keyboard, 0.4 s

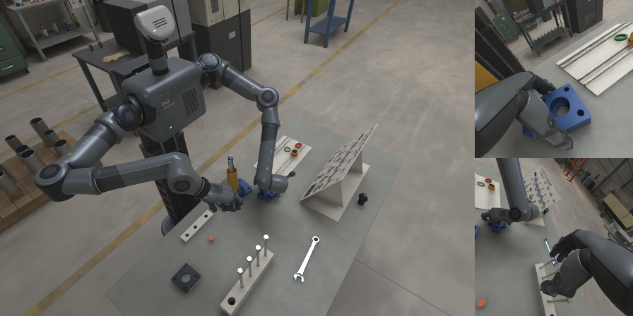R -84 736 512, 0 100 -1, 99 0 15, 50, tips 17 13 124, 27 80 125, 6 80 124, -13 41 67. L 102 1026 815, 20 97 17, 65 -1 -76, 94, tips 17 8 123, 29 -102 125, 6 -102 125, -13 -41 67. Base. Camera 1839, -4 70 71, 100 6 0

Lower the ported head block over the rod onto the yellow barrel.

L> f3 x13 thumb 0 -8 1 index 0 6 1 middle 0 8 0
